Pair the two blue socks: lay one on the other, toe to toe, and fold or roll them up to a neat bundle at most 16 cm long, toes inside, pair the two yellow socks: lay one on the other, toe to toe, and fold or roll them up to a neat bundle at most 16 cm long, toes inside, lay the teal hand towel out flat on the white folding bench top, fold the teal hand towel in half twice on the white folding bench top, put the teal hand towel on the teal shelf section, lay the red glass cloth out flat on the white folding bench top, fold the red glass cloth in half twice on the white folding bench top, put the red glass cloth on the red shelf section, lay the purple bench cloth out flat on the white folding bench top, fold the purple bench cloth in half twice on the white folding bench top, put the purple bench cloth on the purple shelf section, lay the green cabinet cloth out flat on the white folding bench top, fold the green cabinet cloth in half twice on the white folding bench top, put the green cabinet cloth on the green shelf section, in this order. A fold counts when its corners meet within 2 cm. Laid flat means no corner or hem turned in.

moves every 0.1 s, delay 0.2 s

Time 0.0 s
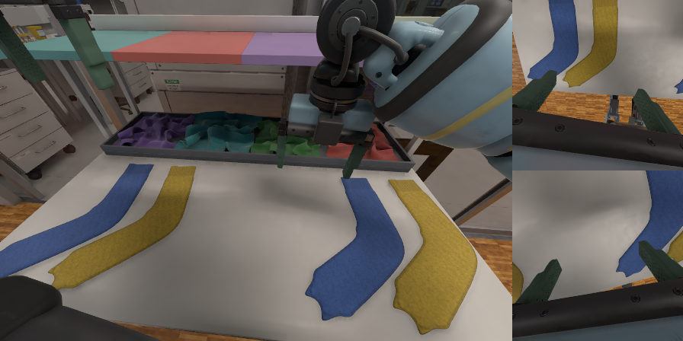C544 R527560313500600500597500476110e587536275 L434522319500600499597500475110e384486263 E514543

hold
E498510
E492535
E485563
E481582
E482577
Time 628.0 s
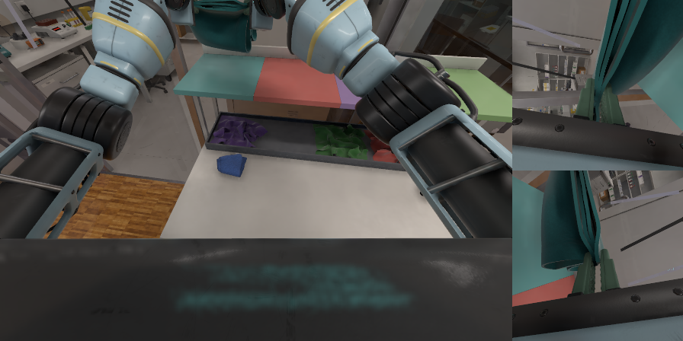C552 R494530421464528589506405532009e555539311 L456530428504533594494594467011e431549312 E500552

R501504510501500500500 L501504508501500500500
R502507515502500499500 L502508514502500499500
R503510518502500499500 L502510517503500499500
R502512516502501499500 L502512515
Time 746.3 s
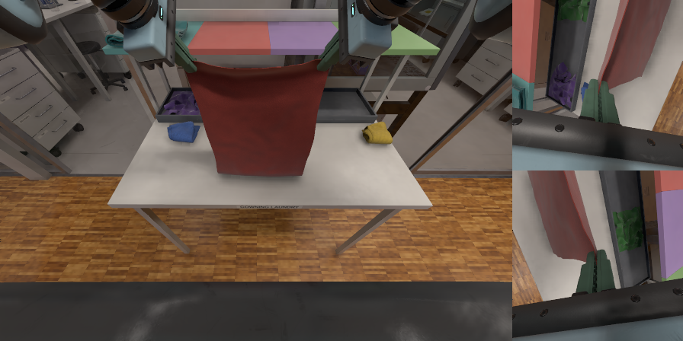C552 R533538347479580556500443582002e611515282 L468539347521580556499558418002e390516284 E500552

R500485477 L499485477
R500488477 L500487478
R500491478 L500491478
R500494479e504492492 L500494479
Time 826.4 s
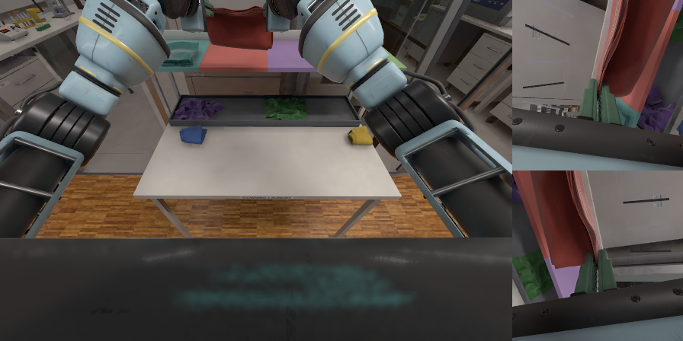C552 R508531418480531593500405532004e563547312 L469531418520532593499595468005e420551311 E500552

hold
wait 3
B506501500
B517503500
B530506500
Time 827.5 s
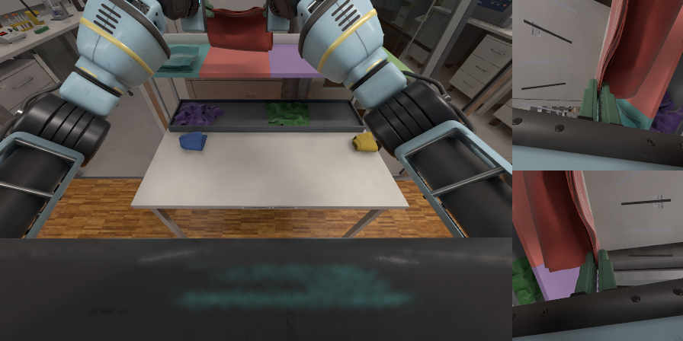C552 R508530418480531593500405532004e563547310 L469531418520532593499595468005e421551308 E500552

B560512501
B556512500
B549510500
B539508500
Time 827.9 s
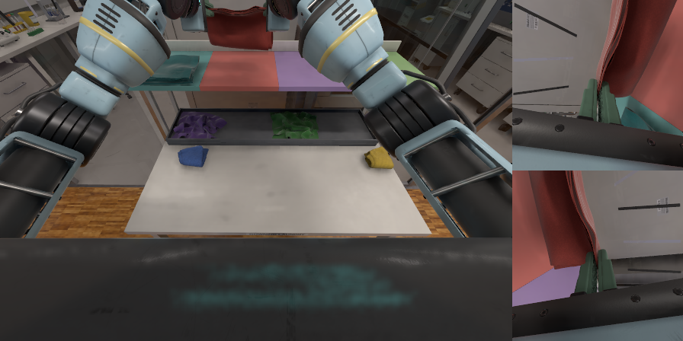C552 R508531418480531593500405532004e563547309 L469531418520532593499595468005e421551307 E500552

B527506500
B514503500
hold
hold
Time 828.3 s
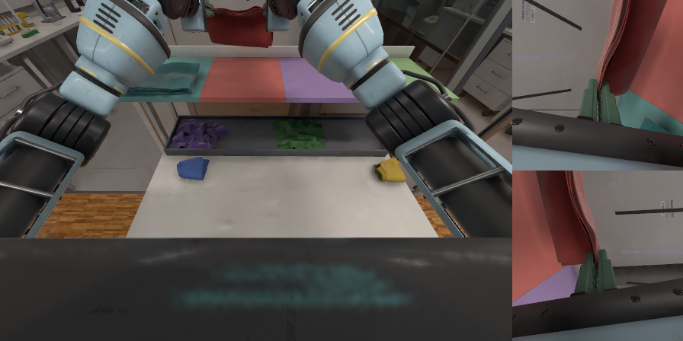C552 R508531418480532593500405532004e563547310 L469531418520532592499595467005e420551309 E500552

hold
hold
hold
hold
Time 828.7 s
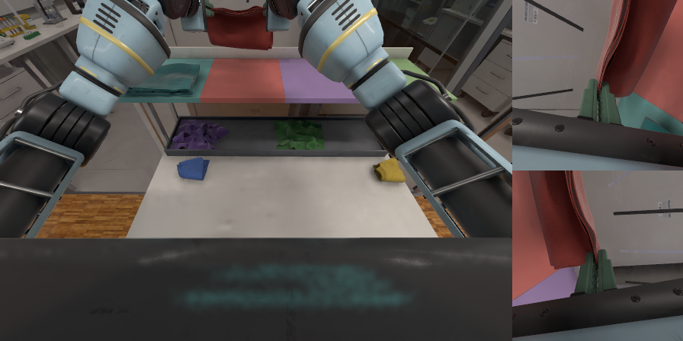C552 R508530418480531593500405532004e562547313 L469530418520532593499595468005e420551311 E500552

hold
hold
hold
hold
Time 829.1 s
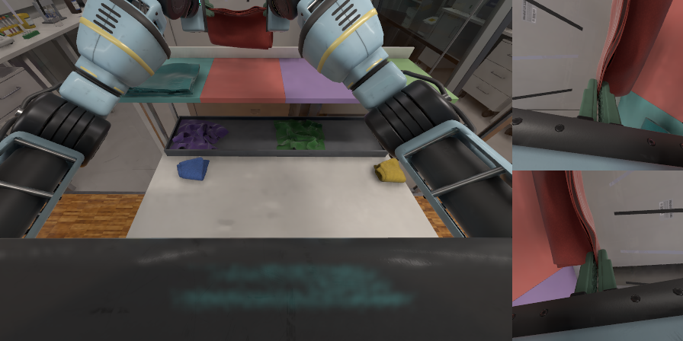C552 R508530418480531593500405532004e563547312 L469531418520532593499595468005e420551311 E500552

hold
hold
hold
hold
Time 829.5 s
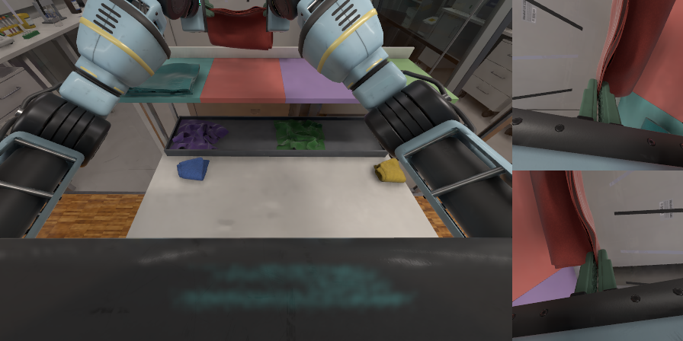C552 R508531418480531593500405532004e563547312 L469531418520532593499595468005e420551310 E500552

R501503502 L501503502
R503507505 L502507505
R504514508501500500500 L504513507501500500500
R505517509 L504516508
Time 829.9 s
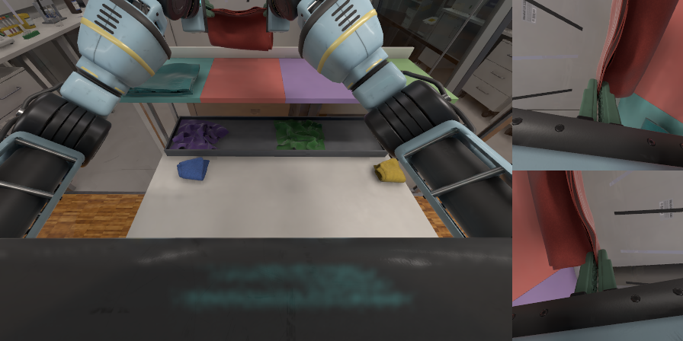C552 R508531418480531593500405532004e563547312 L469531419520532593499595468005e420551311 E500552

R505520508 L504519508501501500500
R504520506 L503518506
R502520502500501501500 L502520501
R500519497499501501500 L500519497499500500500
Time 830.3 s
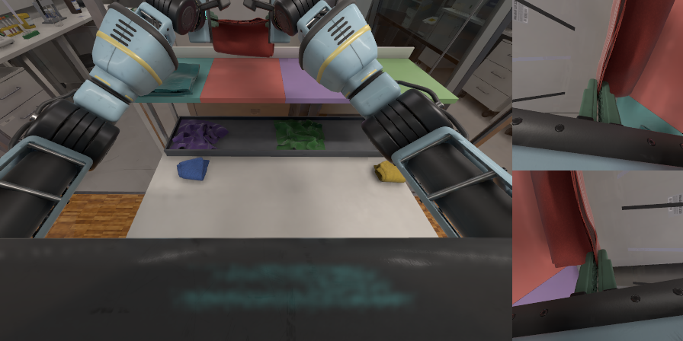C552 R510539421480531593500405531004e563550312 L471539422521531593499595469005e422553311 E500552

R500518494498500500500 L499519495498500500500
R500518493497500500500 L499519493497500500500
R500517492497500500500 L500517492497500500500
R499516491 L500515491498500500500
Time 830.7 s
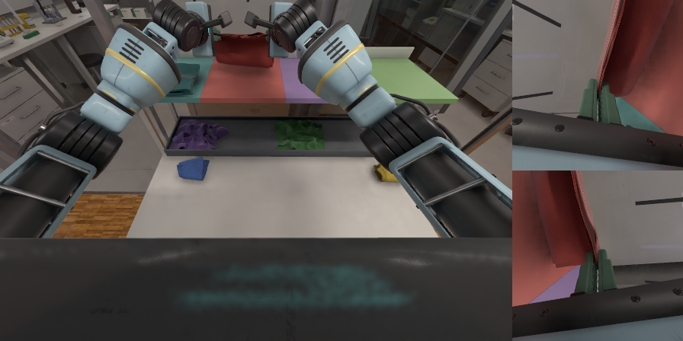C552 R510547420480532593501406533004e565556311 L471547421521533592499594467005e421558310 E500552

R500515490498500500500 L500514490498500500500
R500514489497500500500 L500514489497500500500
R500513488 L500512489
R500513488498500500500 L500513488498500500500
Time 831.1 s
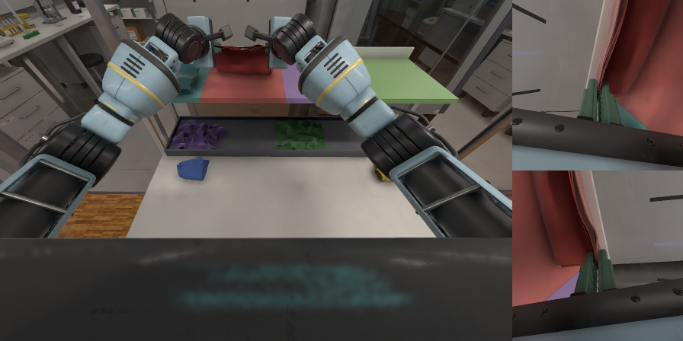C552 R510554416480536591501407537004e567561310 L471554416521536591499593463005e418563308 E500552

R500514488497500500500 L500514488497500500500
R500514487497500500500 L500514487496500500500
R500515487496500500500 L500515487496500500500
R500514487496500500500 L500514487497500500500
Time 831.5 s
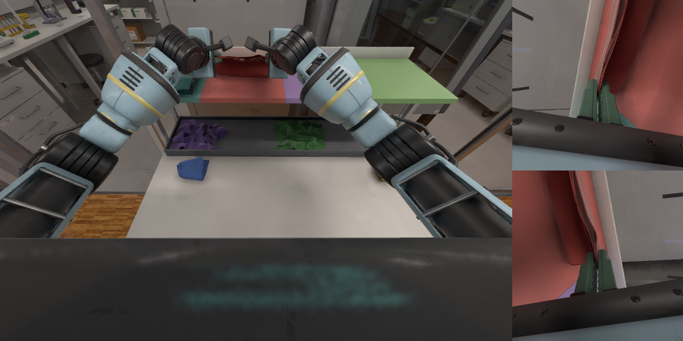C552 R510559411480539590501408540004e570565309 L471559411521539589499592460005e415567306 E500552

R500514487497500500500 L500513487497500500500
R500513488497500499500 L499512487497500500500
R500511489 L499511488497500500500
R500510489498500500500 L500510489
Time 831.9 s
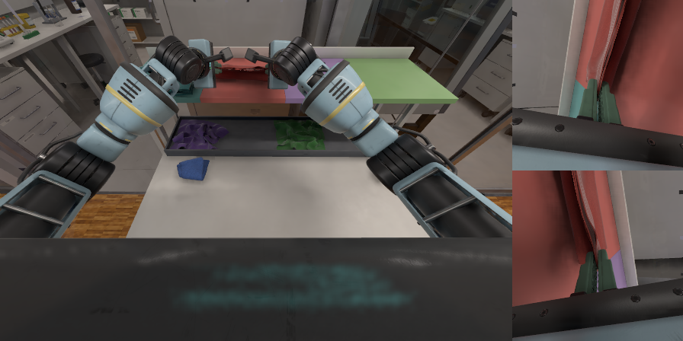C552 R510566405480543588501410544004e573570307 L471565406521544587499590455005e412571304 E500552

R500510489498500500500 L500511489498500500500
R500509489498500500500 L500509489498500500500
R500507490498500500500 L500507490498500501500
R500506492 L500506492
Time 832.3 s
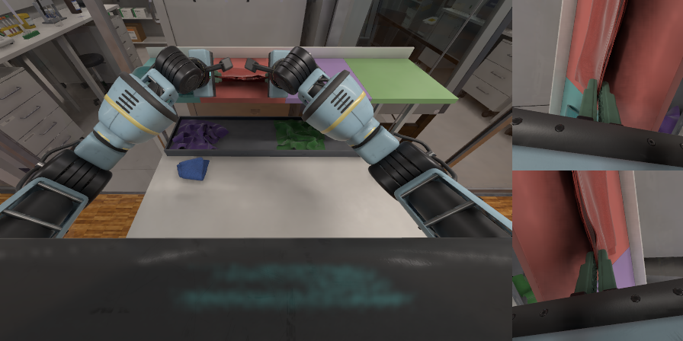C552 R510570400480546587500412547004e575573306 L471570401521546586499588453005e410574302 E500552

R500504493 L500505493499500500500
R500503494 L499503494
R500502494 L500502494
R500502495 L500502495
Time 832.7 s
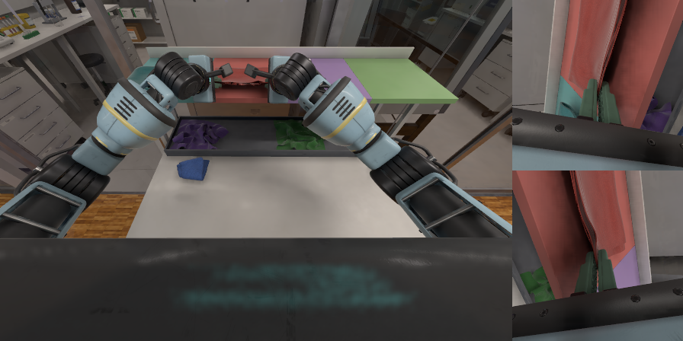C552 R510572397480547586500412548004e577575305 L471572397521548585499587451005e408576301 E500552

R500501496 L500501496
R500501497 L500500497
L500500499
hold
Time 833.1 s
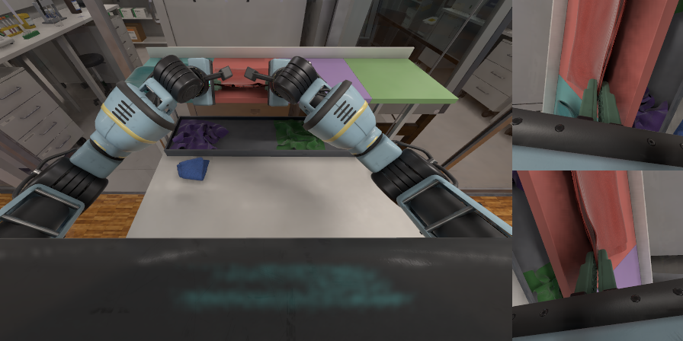C552 R510573395480547586500412548004e578577304 L471572395521548585499587451005e407577300 E500552

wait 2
R500499501500500500514 L500499500500500500515
R500498501500500500510 L500499500500500500510
R499497501 L500498501
R499498501499500500507 L501499501500501500507
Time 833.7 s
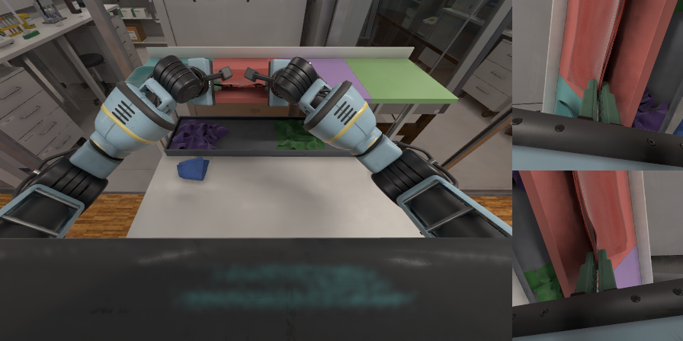C552 R510573395480547586500412548006e578577304 L471573395521548585499587451009e407577300 E500552

R500496502 L501496501
R500496502500500500510 L500496501500500500510
R500496502 L500497501
R500498501 L500498501
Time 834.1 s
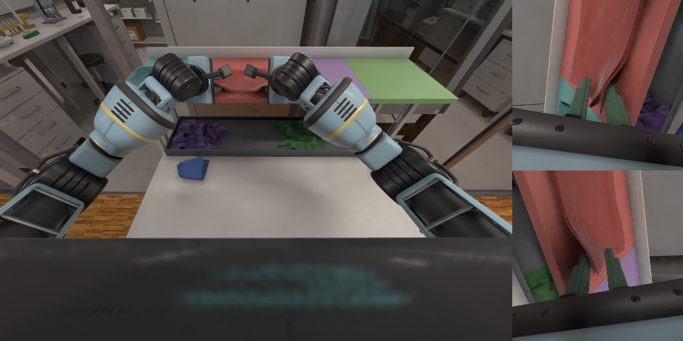C552 R510572395480548586500413549021e577576305 L471571395522547585499588452022e407576300 E500552

R500498499 L500498499
R500499497 L500499497
R501499495 L500499495
R501499493500500500504 L500499493
